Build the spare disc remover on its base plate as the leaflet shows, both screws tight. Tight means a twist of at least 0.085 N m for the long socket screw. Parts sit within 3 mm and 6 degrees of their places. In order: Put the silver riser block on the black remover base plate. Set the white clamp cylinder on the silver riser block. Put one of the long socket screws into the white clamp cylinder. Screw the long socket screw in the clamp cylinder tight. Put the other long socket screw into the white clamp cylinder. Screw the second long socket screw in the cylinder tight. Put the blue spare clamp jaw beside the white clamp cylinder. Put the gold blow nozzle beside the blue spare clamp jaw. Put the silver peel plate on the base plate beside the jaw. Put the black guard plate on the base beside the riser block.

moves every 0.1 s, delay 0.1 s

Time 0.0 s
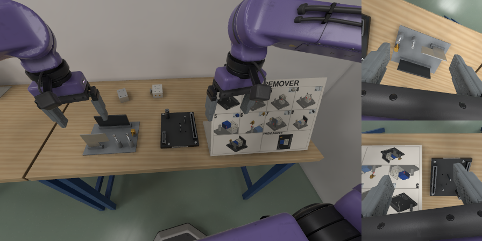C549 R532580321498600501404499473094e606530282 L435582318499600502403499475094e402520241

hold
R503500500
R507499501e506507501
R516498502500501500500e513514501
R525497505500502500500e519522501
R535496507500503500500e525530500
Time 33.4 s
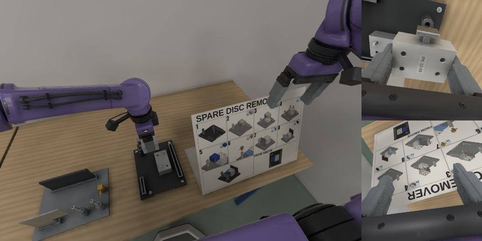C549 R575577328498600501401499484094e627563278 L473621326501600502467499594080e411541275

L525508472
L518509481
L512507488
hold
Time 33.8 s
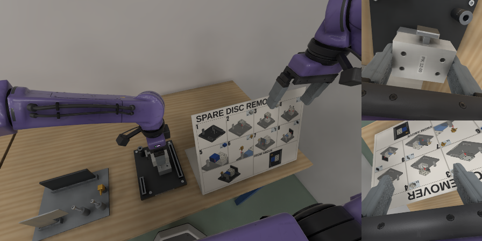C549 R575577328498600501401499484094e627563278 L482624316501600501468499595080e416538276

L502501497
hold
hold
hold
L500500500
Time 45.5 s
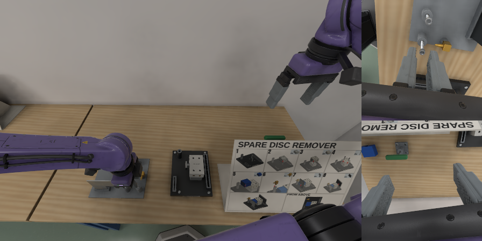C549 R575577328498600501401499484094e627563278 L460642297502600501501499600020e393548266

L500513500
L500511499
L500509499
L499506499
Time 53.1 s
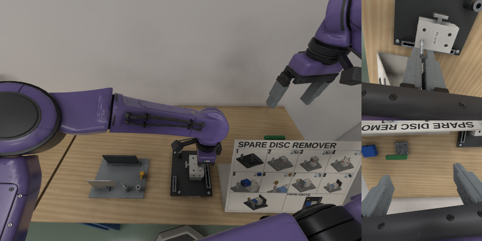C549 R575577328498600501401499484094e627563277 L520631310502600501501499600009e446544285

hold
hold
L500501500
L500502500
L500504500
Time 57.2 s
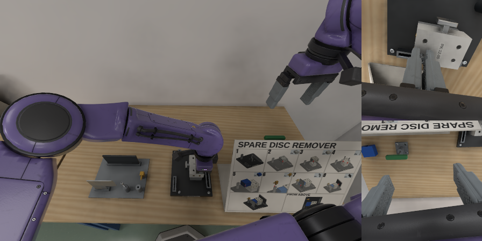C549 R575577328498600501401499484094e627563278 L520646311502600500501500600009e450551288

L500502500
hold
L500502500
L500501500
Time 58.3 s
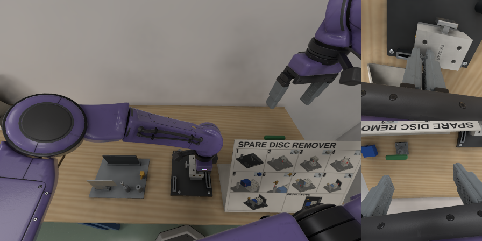C549 R575577328498600501401499484094e627563278 L520647311502600500501500600009e450552288

hold
hold
L500500500500500500506
hold
hold
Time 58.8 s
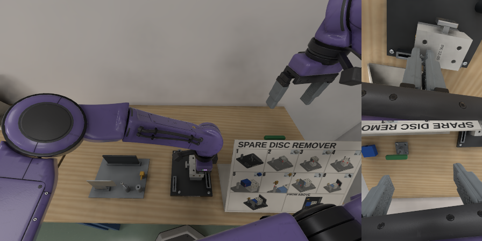C549 R575577328498600501401499484094e627563278 L520647311502600500501500600009e450552288

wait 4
L500500500500503500500
L500500500500509500500
L500500500500515500500
L500500500500518500500
L500500500500519500500
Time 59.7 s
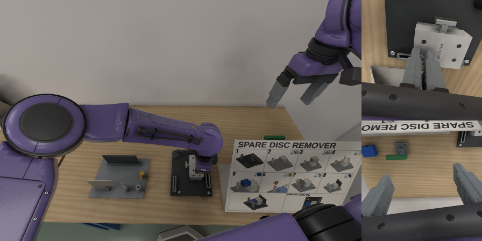C549 R575577328498600501401499484094e627563278 L520647311502600500512500599009e449553288

L500500500500519500500
L500500500500520500500
L500500500500520500500
L500500500500520500500
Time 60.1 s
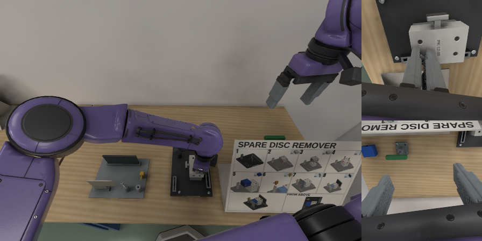C549 R575577328498600501401499484094e627563278 L520647311502600500534500594009e448555289

L500500500500520500500
L500500500500519500500
L500500500500519500500
L500500500500519500500
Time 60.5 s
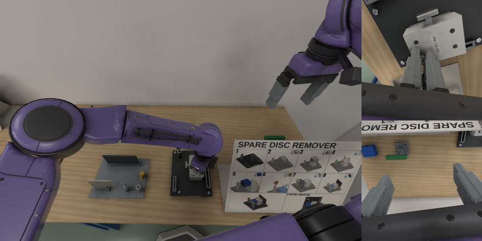C549 R575577328498600501401499484094e627563278 L520647311502600500553500585009e447556290

L500500500500520500500
L500500500500520500500
L500500500500520500500
L500500500500520500500
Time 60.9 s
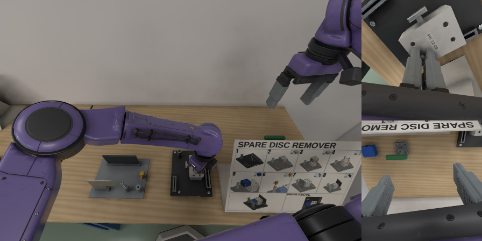C549 R575577328498600501401499484094e627563278 L520647311501600499573500568009e446559290

L500500500500520500500
L500500500500516500500
L500500500500510500500
hold
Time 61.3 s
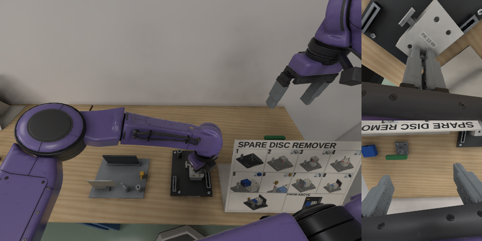C549 R575577328498600501401499484094e627563278 L521647311501600499586500551009e445560291

hold
hold
L500500500500506500500
L500500500500520500500
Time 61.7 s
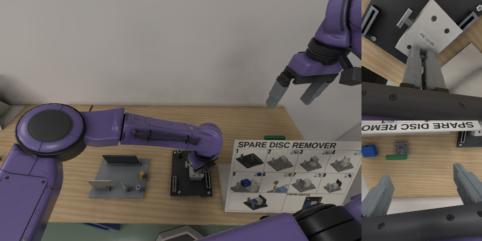C549 R575577328498600501401499484094e627563278 L521647311501600499588500548009e445561291

L500500500500533500500
L500500500500541500500
L500500500500543500500
L500500499500543500500
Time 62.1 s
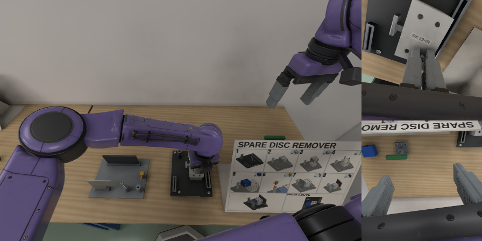C549 R575577328498600501401499484094e627563277 L521647310500600499599500514009e444563292

L500500499500543500500
L500500499500542500500
L500500499499531500500
hold
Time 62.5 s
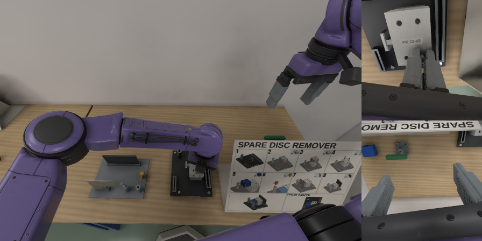C549 R575577328498600501401499484094e627563277 L521647310499600499592500461009e442568292

hold
hold
hold
L500500500500500500514e507482497
L500500500500500500507e514464492
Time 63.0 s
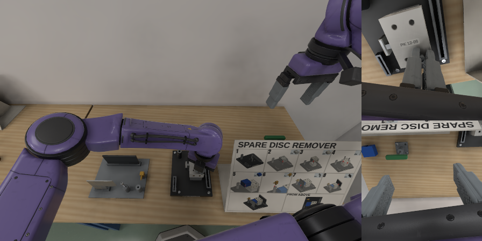C549 R575577328498600501401499484094e627563277 L521647310499600498590500457009e442567292

Le521453488
L500499500
hold
hold
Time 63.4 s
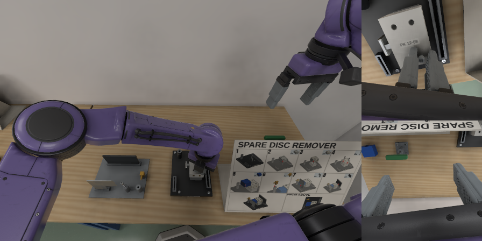C549 R575577328498600501401499484094e627563278 L521647310499600498590500457016e447556290

hold
hold
hold
hold
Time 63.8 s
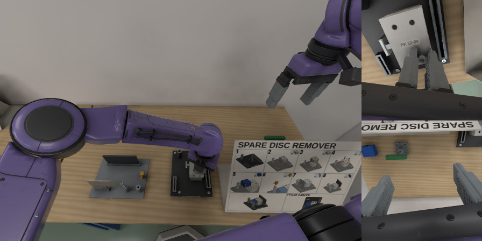C549 R575577328498600501401499484094e627563277 L521647310499600498590500457016e448556289

L500500499500494500500
L500500499500486500500
L500500499500468500500
L500500499500452500500
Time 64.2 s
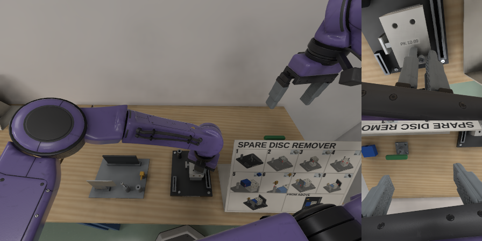C549 R575577328498600501401499484094e627563277 L521647310500600498594500465016e449554289

L500500499500440500500e514480490
L500500500501436500500e509486492
L499499500501435500500e505493496
L499499501500435500500e502496498
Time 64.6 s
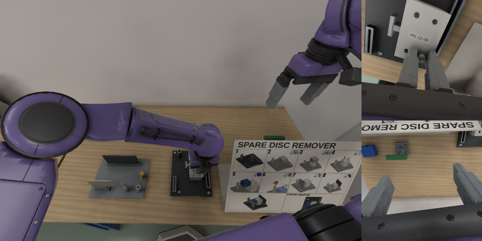C549 R575577328498600501401499484094e627563278 L521647310501600499595500532016e452549286

L498499500500435500500e502496498
L499500500500435500500e501499499
L500500499500435500500e499501500
L501500500500435500500e499502501
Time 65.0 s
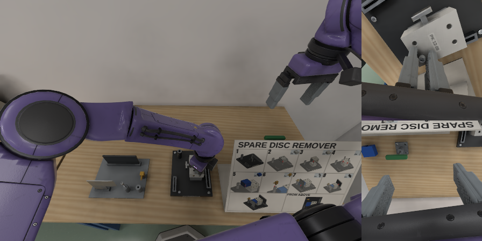C549 R575577328498600501401499484094e627563277 L520647310502600500555499584016e453548286

L500500501500435500500e501500500
L499500501500435500500e502498499
L499500501500435500500e501498499
L500500500500435500500e499501501
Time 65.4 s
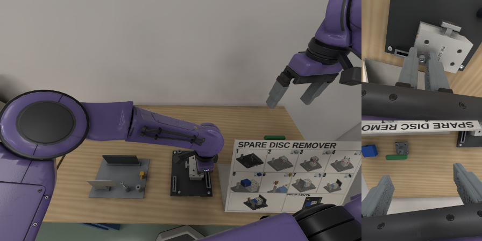C549 R575577328498600501401499484094e627563277 L520647311501600501481499598016e453548286

L501500499500435500500e499502501
L501500499500435500500e500500500
L500500500500435500500e500500500
L499500500500435500500e500500500
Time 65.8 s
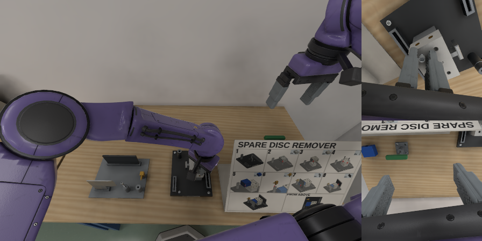C549 R575577328498600501401499484094e627563277 L520647310500600502413499550016e453548285

L500500500500435500500e499500500
L500501500500439500500e501500500
L500500500500456500500
hold
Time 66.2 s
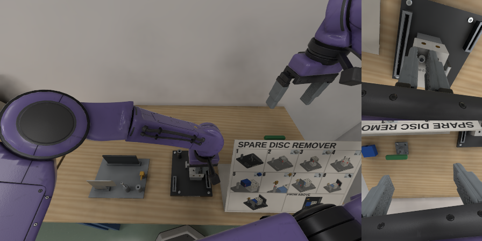C549 R575577328498600501401499484094e627563278 L520647310499600501402499478016e453548286

hold
L500500500500499500496
Le498502501
L500500500501500500497
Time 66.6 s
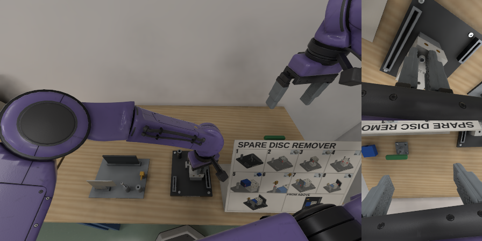C549 R575577328498600501401499484094e627563278 L520647310499600501406499466012e454548285

hold
L500500500500500500497
hold
hold
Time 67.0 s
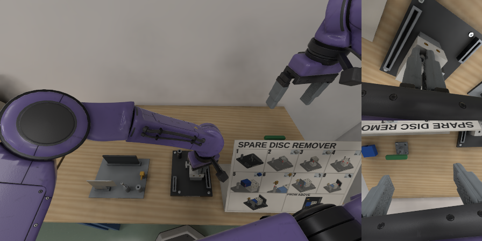C549 R575577328498600501401499484094e627563277 L520647310498600502406499466009e454548285

hold
L500500500500522500500
L500500500500544500500e487516509
L500500500500562500500
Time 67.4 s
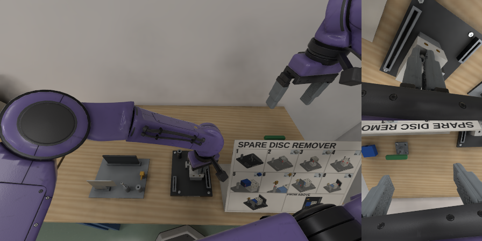C549 R575577328498600501401499484094e627563278 L519647310498600502403499477009e452549286

L500499500500566500500e481526512
L500500500500567500500
L500500500500567500500e484528510
L499500500499567500500
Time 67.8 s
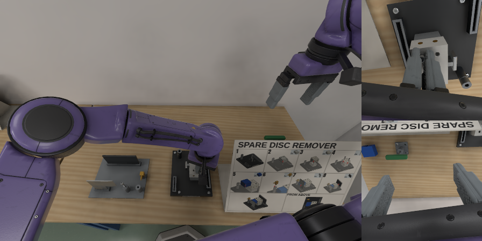C549 R575577328498600501401499484094e627563277 L519647310500600502410499543009e447556289

L499500500499567500500e487526507
L499499500499566500500
L500499500500566500500e490526505
L500499500500567500500
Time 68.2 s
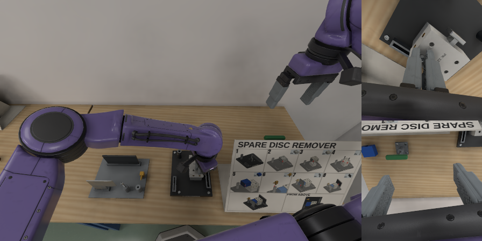C549 R575577328498600501401498484094e626563277 L520647311501600501476499597009e442566292

L500499500500567499500e490525503
L500499500500567500500
L500499500500566500500e492523501
L500499500500567500500
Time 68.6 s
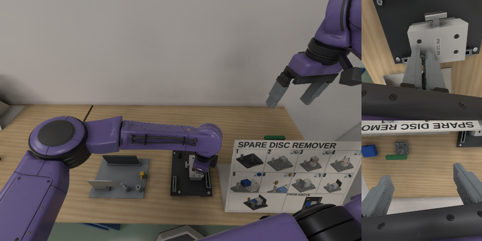C549 R575577328498600501401499484094e627563277 L520647311502600500543499590009e440572293

L500499500500567500500e495526500
L500500499500567500500
L500500499500566500500e498525499
L500500499500566500500
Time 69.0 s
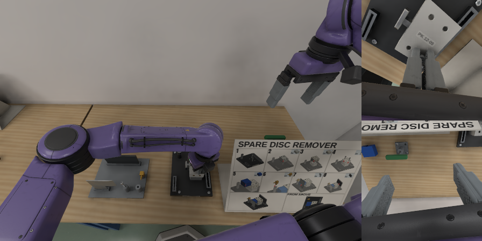C549 R575576328498600501401499484094e627562277 L521647310501600499594500534009e439580293

L500499500499563500500e498521498
L500499500499545499500
L500499500499524499500
hold
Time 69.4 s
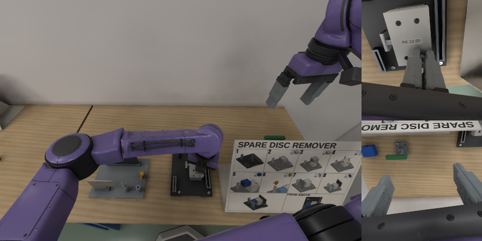C549 R575577328498600501401499484094e627563277 L521647310499600498591500460009e438587292

hold
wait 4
L500498499
hold
hold
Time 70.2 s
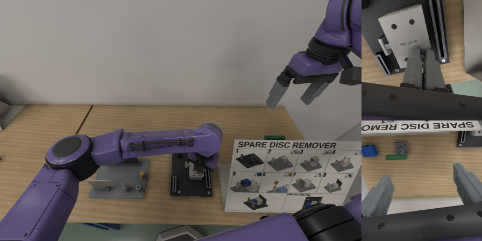C549 R575577328498600501401499484094e627563277 L521647310500600498590499457009e438587292

hold
hold
L500498500500500500509
hold
L500499500
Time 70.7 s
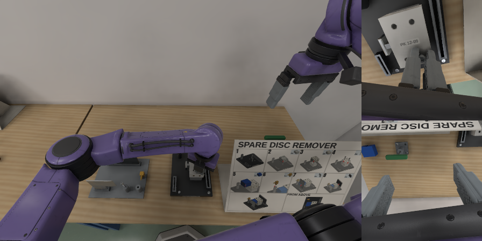C549 R575576328498600501401499484094e627563277 L521646310500600498590499457018e438587292

hold
L500501500500497500500
L499501500500492500500
L499500499501478500500
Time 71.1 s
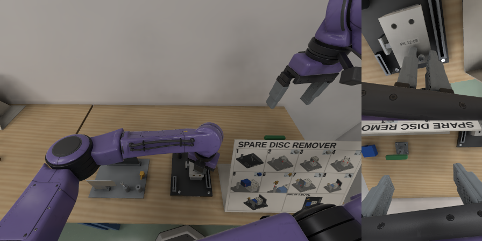C549 R575577328498600501401499484094e627563277 L521646310500600498591499458018e438587292

L499500499500461500500e499489501
L499499500500446500500
L500499500500439500500e501482501
L500499500500437500500
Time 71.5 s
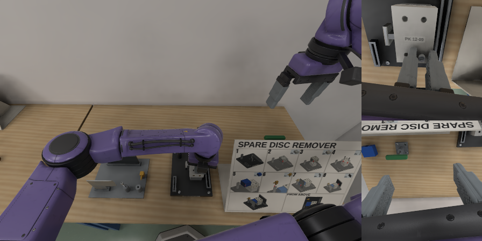C549 R575577328498600501401499484094e627563278 L521646310501600498600499494018e438584293

L500500499500437500500e504481501
L500500500500437500500
L500500500500437500500e504479499
L500500501500436500500e506479499
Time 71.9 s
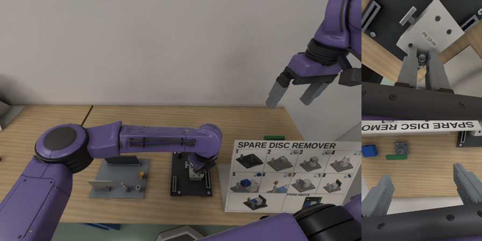C549 R575577328498600501401499484094e627563278 L520647310502600499578499563018e439577293

L500500500500436500500
L500499500500436500500e507479498
L500500499500437500500
L500500499500437500500
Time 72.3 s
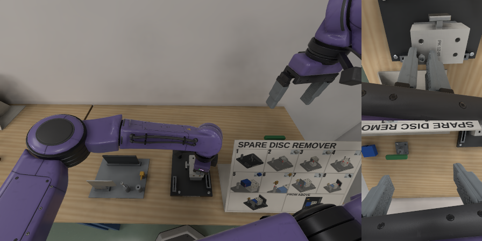C549 R575577328498600501401499484094e627563277 L520647311501600501505499600018e442567292

L500500500500437500500e509477495
L500499500500436500500
L500499500500437499500e509479494
L499499500500437500500
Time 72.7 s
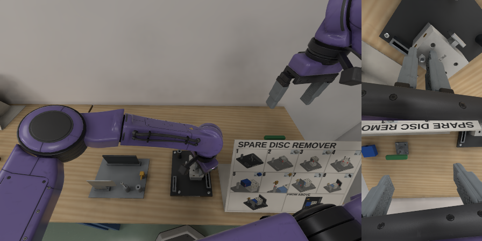C549 R575576328498600501401499484094e627563277 L520646310500600502436499577018e446559290

L499500500500437500500e511478492
L500500500500436500500
L500500500500436499500e514478490
L500499500500448500500
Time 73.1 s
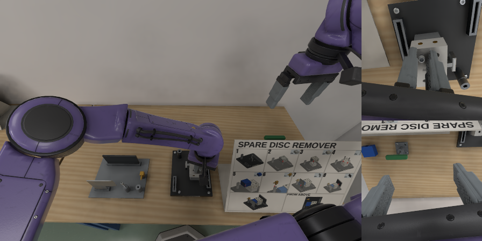C549 R575577328498600501401499484094e627563278 L519647310499600502401499513018e451551287

L500499500500468500500
hold
hold
L499500500500500500496
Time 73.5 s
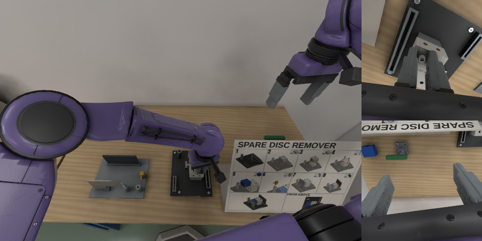C549 R575577328498600501401499484094e627563278 L520646310498600502403499475018e453548286

hold
L500500500500500500496
hold
L500500500500500500497
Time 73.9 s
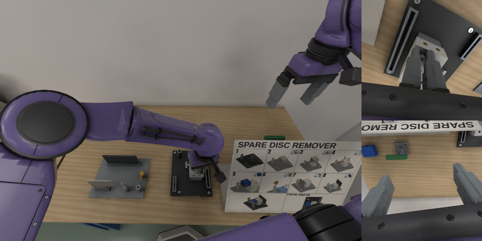C549 R575577328498600501401499484094e627563278 L520646310498600502403499475010e453548286

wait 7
L500501500
hold
hold
L500501500500522500500e492511506
